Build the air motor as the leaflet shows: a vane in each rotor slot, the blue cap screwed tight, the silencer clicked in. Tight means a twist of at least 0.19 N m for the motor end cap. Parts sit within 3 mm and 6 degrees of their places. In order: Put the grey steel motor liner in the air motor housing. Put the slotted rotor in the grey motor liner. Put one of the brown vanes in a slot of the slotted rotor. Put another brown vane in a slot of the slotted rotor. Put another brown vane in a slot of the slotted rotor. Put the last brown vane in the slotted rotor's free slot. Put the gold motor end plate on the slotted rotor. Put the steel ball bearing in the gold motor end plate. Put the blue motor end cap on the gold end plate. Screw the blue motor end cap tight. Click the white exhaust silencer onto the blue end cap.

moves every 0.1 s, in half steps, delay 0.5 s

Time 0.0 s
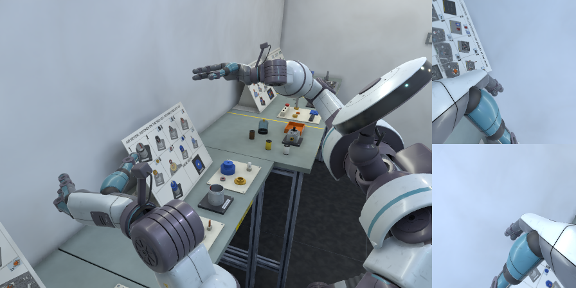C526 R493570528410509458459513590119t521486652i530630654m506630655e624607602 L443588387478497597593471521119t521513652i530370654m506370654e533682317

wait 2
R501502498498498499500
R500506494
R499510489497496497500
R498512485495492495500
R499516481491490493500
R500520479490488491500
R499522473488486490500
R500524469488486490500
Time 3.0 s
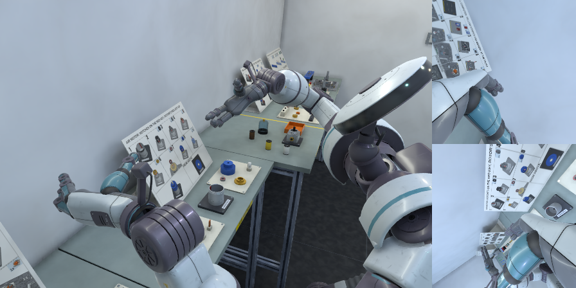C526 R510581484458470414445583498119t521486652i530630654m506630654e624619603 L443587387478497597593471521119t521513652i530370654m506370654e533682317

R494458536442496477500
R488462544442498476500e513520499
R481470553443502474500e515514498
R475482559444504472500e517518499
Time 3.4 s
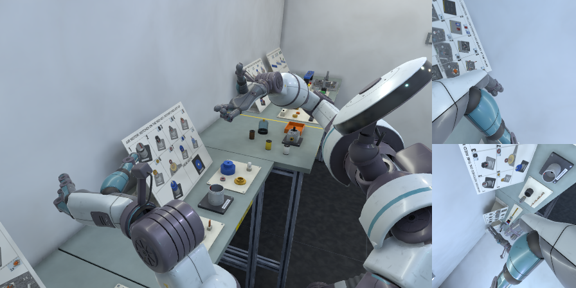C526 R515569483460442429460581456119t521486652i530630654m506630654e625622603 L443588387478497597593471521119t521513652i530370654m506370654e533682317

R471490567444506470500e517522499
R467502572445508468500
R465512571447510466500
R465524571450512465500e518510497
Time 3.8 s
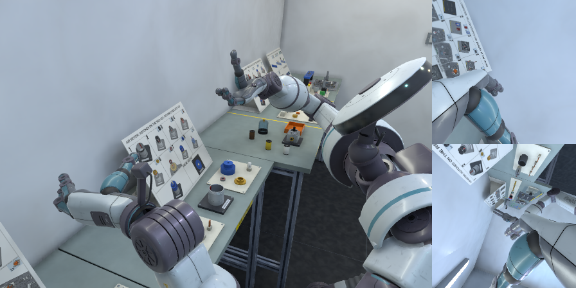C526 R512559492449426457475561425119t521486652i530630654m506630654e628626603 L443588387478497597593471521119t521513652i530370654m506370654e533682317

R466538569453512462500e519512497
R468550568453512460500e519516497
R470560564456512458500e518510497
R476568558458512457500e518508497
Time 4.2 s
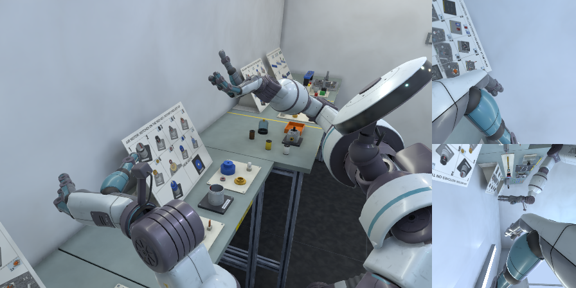C526 R505558508431429490482531407119t521486652i530630654m506630654e631630602 L443588387478497597593471521119t521513652i530370654m506370654e533682317

R482576551460512456500
R488582544462512456500
R494584538466510457500
R500588531469508456500
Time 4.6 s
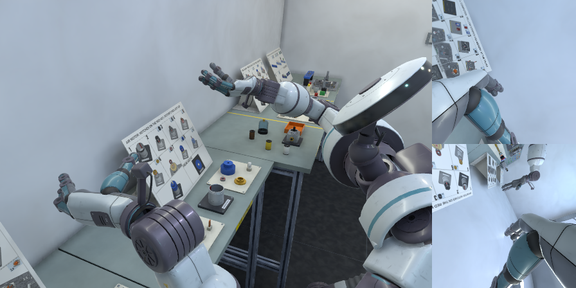C526 R498566522416448515479506402119t521486652i530630654m506630654e635632602 L443587387478497597593471521119t521513652i530370654m506370654e533682317

R508588523469508456500
R514586516471506456500
R520582510475504458500e518496497
R526580505476504458500
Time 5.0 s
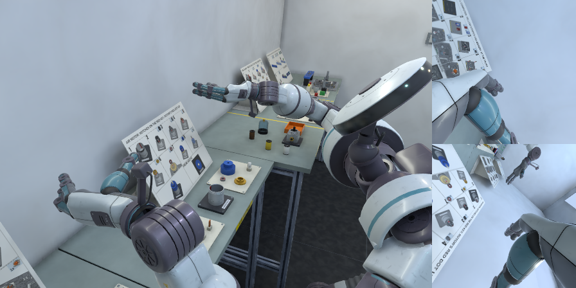C526 R493583534407484532470486406119t521486652i530630654m506630654e639634601 L443587387478497597593471521119t521513652i530370654m506370654e533682317

R530576498476502458500
R533570495478500461500
R535564493481500464500e515494498
R538558490483500464500e515494500
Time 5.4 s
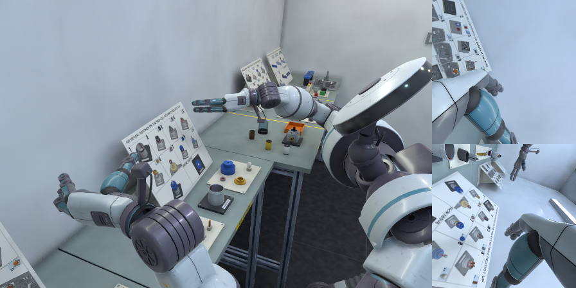C526 R495606540410525536458476412119t521486652i530630654m506630654e643636600 L443588387478497597593471521119t521513652i530370654m506370654e533682317

R539552486483498466500e511494499
R539544486484498468500e511498499
R537540487485498471500e511498499
R537534487487496473500e509496498
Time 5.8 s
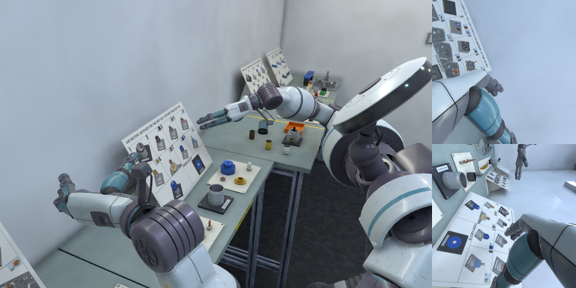C526 R502623539422554531450476417119t521486652i530630654m506630654e647636599 L443588387478497597593471521119t521513652i530370654m506370654e533682317

R535530487488496476500e511494499
R531524486491496479500
R529520487492496483500
R524516490492498485500
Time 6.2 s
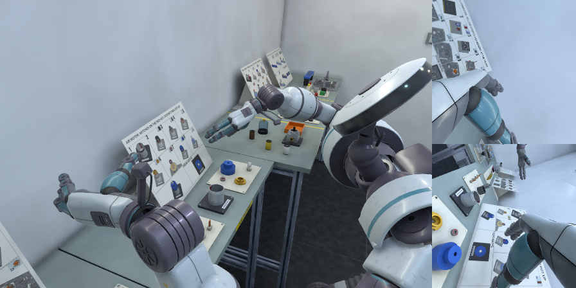C526 R510633536435572524446478419119t521486652i530630654m506630654e650636599 L443587387478497597593471521119t521513652i530370654m506370654e533682317

R521512491493498488500
R517510492495498488500
R512508495496498491500e504490501
R507504498e504492501
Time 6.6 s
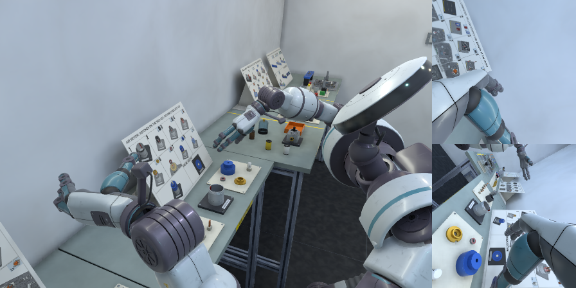C526 R519641533449585515445481419119t521486652i530630654m506630654e652635598 L443587387478497597593471521119t521513652i530370654m506370654e533682317

R504502499
hold
hold
hold
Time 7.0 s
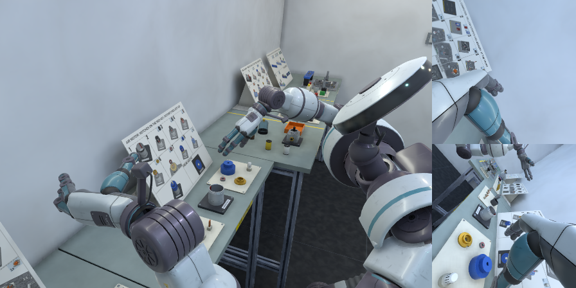C526 R523643531455589511445482419119t521486652i530630654m506630654e653636598 L443588387478497597593471521119t521513652i530370654m506370654e533682317

hold
hold
hold
hold
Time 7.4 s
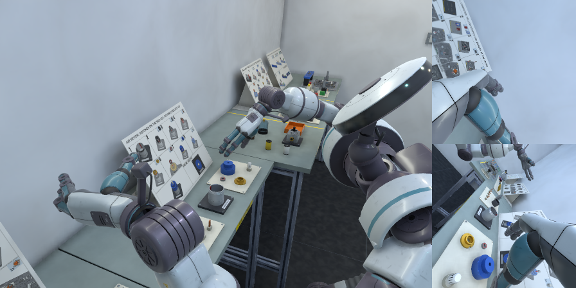C526 R524644531457590510445482419119t521486652i530630654m506630654e654635598 L443587387478497597593471521119t521513652i530370654m506370654e533682317

L500502500
R500502500e502492499 Le506498502
Re502490499
Re506484500 Le512494501
Re507482498 Le516494500
Re509476498 Le518490501
Re509476498 L500504500e518492503
R500502500e509474498 Le520490503
Re511472499 Le522488504
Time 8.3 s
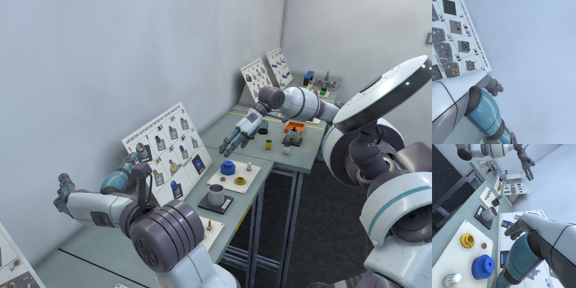C526 R524644531457590510445482419119t521486652i530630654m506630654e654634598 L443587387478497597593471521119t521513652i530370654m506370654e534682317

Re511468499 Le524488503
Re511466499 Le524486503
Re509466498 Le526486505
R500502500e509464498 L498502499e526484505
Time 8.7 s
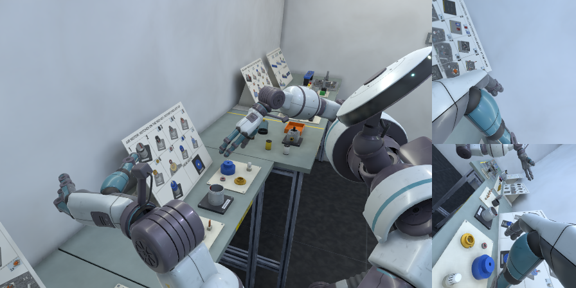C526 R524644531457590510445482419119t521486652i530630654m506630654e656629597 L443588387478497597593471521119t521513652i530370654m506370654e538680318

Re509462498 Le526484503
R502502501e509464498 Le526484503
Re507464498 L500502500e526482503
Re506462500 Le526482505
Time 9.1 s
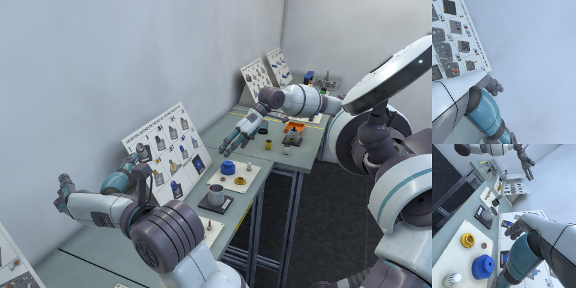C526 R524644531457590510445482419119t521486652i530630654m506630654e658623597 L443588387478497597593471521119t521513652i530370654m506370654e542677318

Re504462501 Le526482505
Re502462501 Le526480505
Re502460501 Le528480506
Re502458501 Le528478506
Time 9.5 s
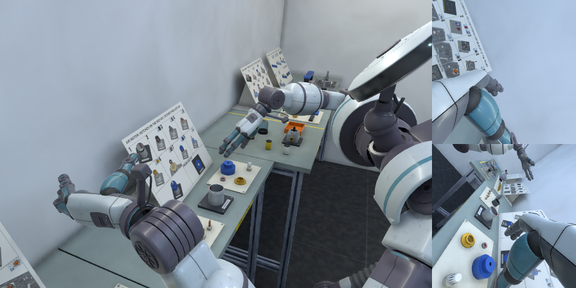C526 R524645531457590510445482419119t521486652i530630654m506630654e660615597 L443588387478497597593471521119t521513652i530370654m506370654e548674319

Re501458502 Le528476506
Re499456502 Le528476506
R502500501e499456502 Le527476508
Re497456503 L500500500e527474508
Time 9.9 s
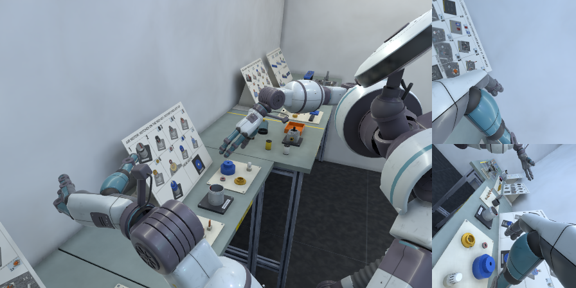C526 R524645531457590510445482419119t521486652i530630654m506630654e661607597 L443588387478497597593471521119t521513652i530370654m506370654e553670320

Re495452503 Le527472508
Re493450504 Le529470508
Re493456504 L500500500e525474507
Re493466504 Le519478505
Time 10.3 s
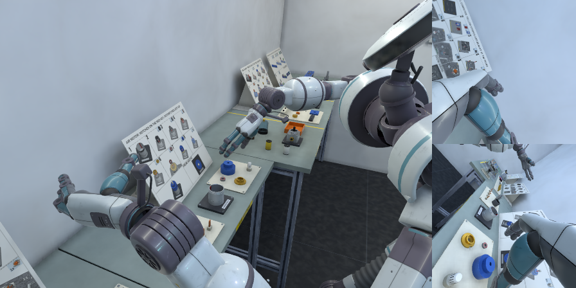C526 R524644531457590510445482419119t521486652i530630654m506630654e661598597 L443588387478497597593471521119t521513652i530370654m506370654e559665321

Re495474503 Le513484504
R500496500e495478503 L500496500e510484503
R500496500e496484501 L500496500e508488502
Re498490501 Le504490501
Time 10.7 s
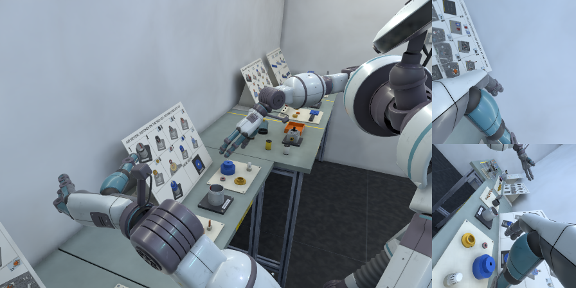C526 R524644531457590510445482419119t521486652i530630654m506630654e660588598 L443588387478497597593471521119t521513652i530370654m506370654e565660323

hold
hold
L500498500
hold
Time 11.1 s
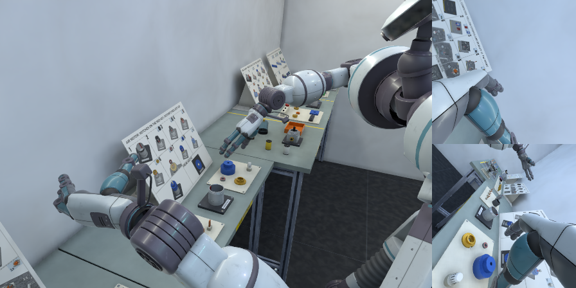C526 R524645531457590509445482419119t521486652i530630654m506630654e659582598 L443588387478497597593471520119t521513652i530370654m506370654e568656324

hold
hold
hold
Li502500500m501500500
Li503500500m502500500
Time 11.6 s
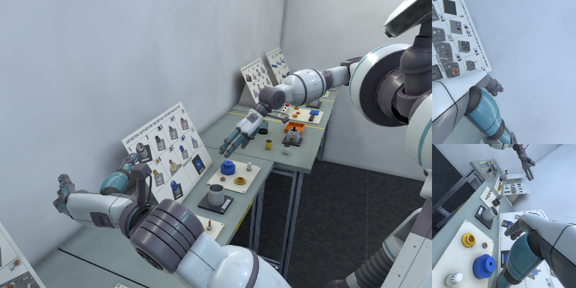C526 R524644531457590509445482419119t521486652i530630654m506630654e659580598 L443588387478497597593470521119t521513652i530370654m506370654e569655324

Li503500500m503500500
hold
hold
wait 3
L501498504
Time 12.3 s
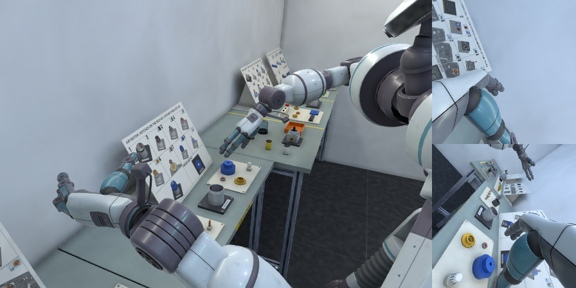C526 R524644531457590509445482419119t521486652i530630654m506630654e659580598 L443588387478497597593471521119t521514652i533371654m508370655e569655324

L501498517495504503500
L502498536490508507500
R500500500 L506496554485512510500
L509498571480516513500e474478495
L514500585472520517500e470470489
L519504595467522520500e463468492
L525510603464526523500e460466495
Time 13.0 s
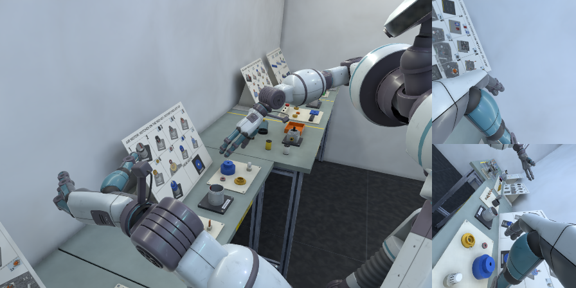C526 R524644531457590509445482419119t521486652i530630654m506630654e659580598 L443588388478498598593471520119t521514652i533371654m509370654e568654325

L530516608461530527500e457460492
L536522610458532530500e455452491
L541534607456536529500e455450491
L547542600456538531500e453448491
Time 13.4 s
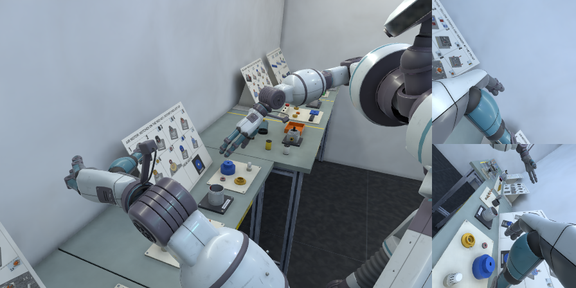C526 R524644531457590510445482419119t521486652i530630654m506630654e659580598 L446588403489512599598483512119t521514652i533371654m509370654e563650324

L547552590453538533500e456444488
L549562576453540535500e458442488
L549566563453542535500e460438489
L547576548454542531500e462440487
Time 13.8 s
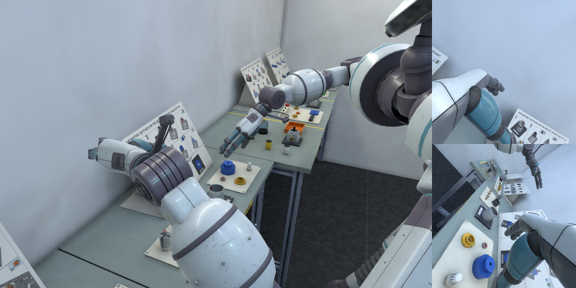C526 R524644531457590510445482419119t521486652i530630654m506630654e659580598 L452593425505538592600503494119t521514652i533371654m509370654e554642323

L540576534456540529500e466440486
L538578519459540528500e471442486
L534574505461538527500e475444487
L528572495464536523500e477448487
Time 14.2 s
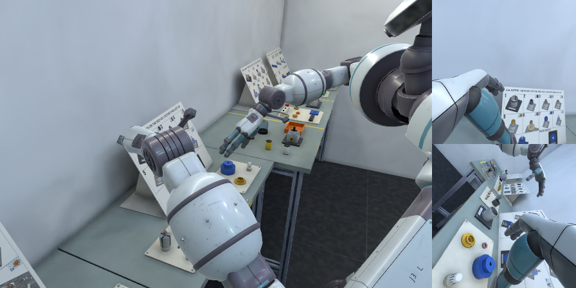C526 R524644531457590510445482419119t521486652i530630654m506630654e659580598 L463604444515568571591519463119t521514652i533371654m509370654e545631321

L524566488467534520500e480450488
L519560483470530517500e484454489
L514550479475526514500e488460490
L512544479478522511500e490468493
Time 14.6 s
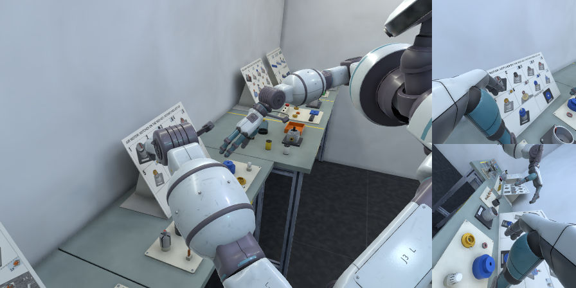C526 R524644531457590510445482419119t521486652i530630654m506630654e659580598 L472622450514590541571520432119t521514652i533371654m509370654e538618318

L509536482483518508500e491474493
L506524485488512505500e493480496
L503516488491508502500e497488497
L502506494496504501500e498492499
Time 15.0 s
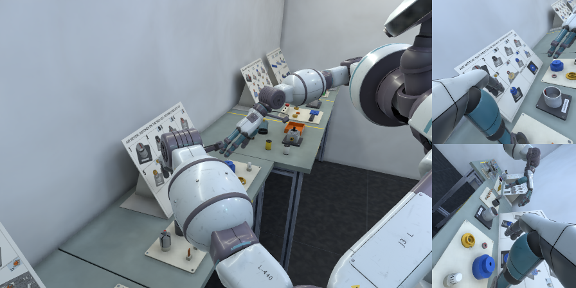C526 R524644531457590510445482419119t521486652i530630654m506630654e659580598 L477636447506599515549510413119t521514652i533371654m509370654e534608316

hold
hold
hold
hold
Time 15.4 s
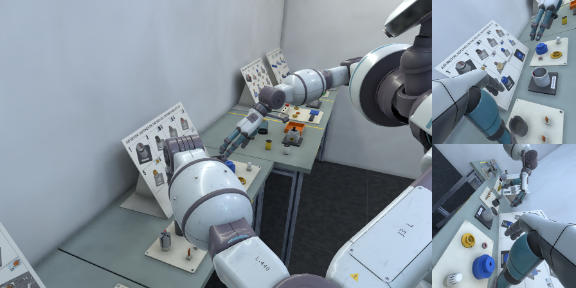C526 R524644531457590509445482419119t521486652i530630654m506630654e659580598 L479645443501600502536502407119t521514652i533371654m509370654e532603314

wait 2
L500518500t500497501i500506501m500503500
L500536500t500494501i500510501m500507500
L500548500498500499500t500491501i500511500m500510500
L498546499t500490501i500510500m500511500
L499544502t500490500i500510500m500511500
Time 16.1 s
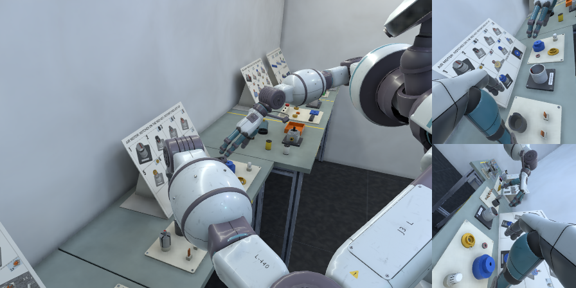C526 R524644531457590509445482419119t521486652i530630654m506630654e659580598 L479645442500600500535500406119t521514652i533371654m509370654e532602314

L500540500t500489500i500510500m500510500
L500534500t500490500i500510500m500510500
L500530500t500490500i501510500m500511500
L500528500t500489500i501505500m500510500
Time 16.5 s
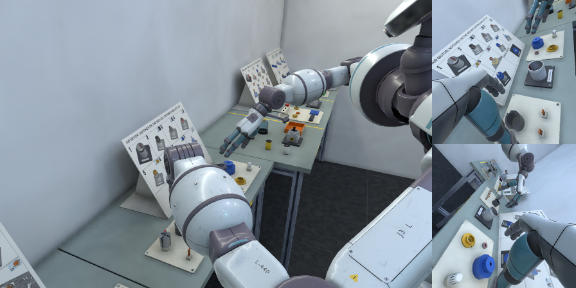C526 R524644531457590509445482419119t521486652i530630654m506630654e659580598 L479651442500600500535500406108t522507653i533381655m509377654e533605314

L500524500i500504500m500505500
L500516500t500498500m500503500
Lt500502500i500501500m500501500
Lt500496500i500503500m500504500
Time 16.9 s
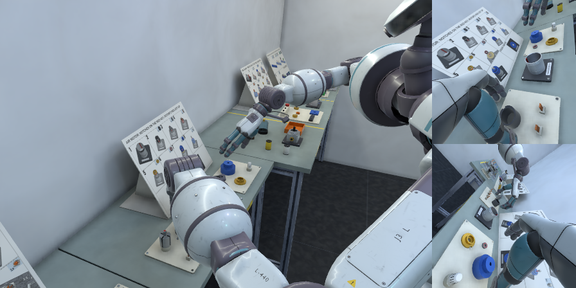C526 R524644531457590509445482419119t521486652i530630654m506630654e659580598 L479660442500600499535499406082t522494653i533394655m509390654e534609315

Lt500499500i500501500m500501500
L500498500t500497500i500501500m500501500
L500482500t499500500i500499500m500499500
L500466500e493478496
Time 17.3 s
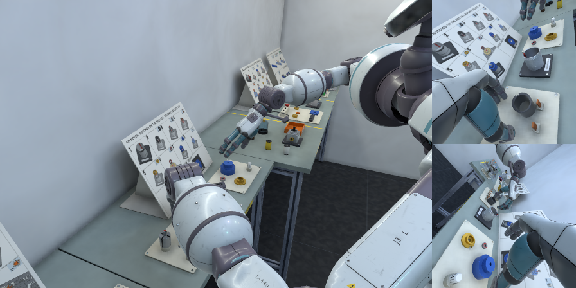C526 R524644531457590509445482419119t521486652i530630654m506630654e659580598 L479665442500600499535499406064t522484653i534400655m509399654e535611315

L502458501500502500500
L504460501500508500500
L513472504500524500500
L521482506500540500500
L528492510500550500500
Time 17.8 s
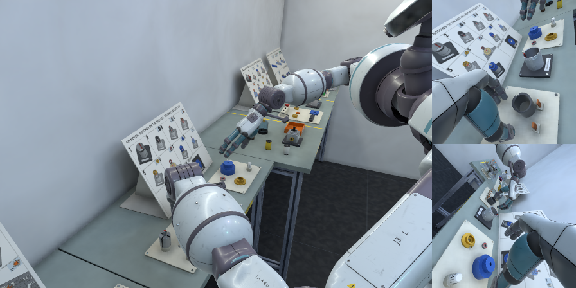C526 R524644531457590509445482419119t521486652i530630654m506630654e659580598 L479664442500600499535499406061t521483654i534402655m509401655e535610315

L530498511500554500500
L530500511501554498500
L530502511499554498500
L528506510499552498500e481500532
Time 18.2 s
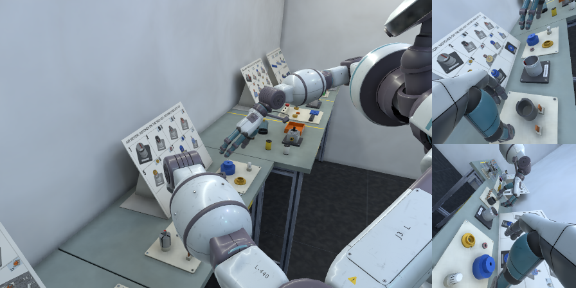C526 R524644531457590509445482419119t521486652i530630654m506630654e659580598 L480656442500600499527500404061t521483654i534401655m509401655e533606315

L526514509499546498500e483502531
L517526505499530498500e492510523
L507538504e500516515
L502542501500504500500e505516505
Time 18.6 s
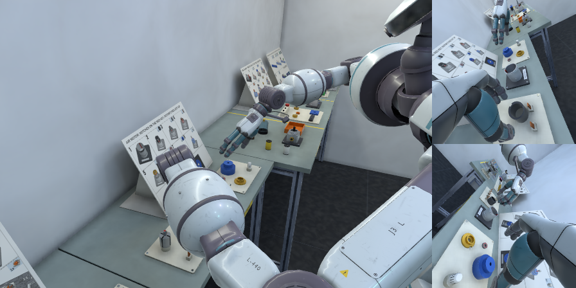C526 R524644531457590510445482419119t521486652i530630654m506630654e659580598 L486655444499600500490500401061t521483654i534401655m509401655e531606319

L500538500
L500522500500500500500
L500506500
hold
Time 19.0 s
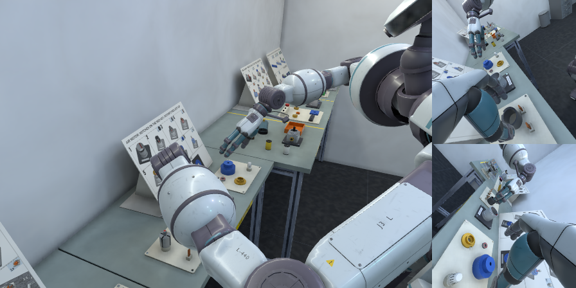C526 R524644531457590510445482419119t521486652i530630654m506630654e659580598 L491658446500600500459500409061t521483654i534401655m509401655e528607325

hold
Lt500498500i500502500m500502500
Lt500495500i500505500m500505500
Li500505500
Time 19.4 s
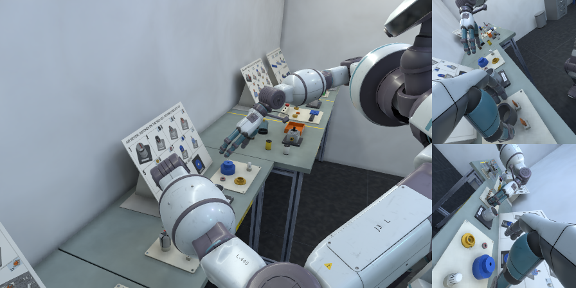C526 R524644531457590510445482419119t521486652i530630654m506630654e659580598 L492665446500600500458500409061t521483654i534401655m509401655e529610326

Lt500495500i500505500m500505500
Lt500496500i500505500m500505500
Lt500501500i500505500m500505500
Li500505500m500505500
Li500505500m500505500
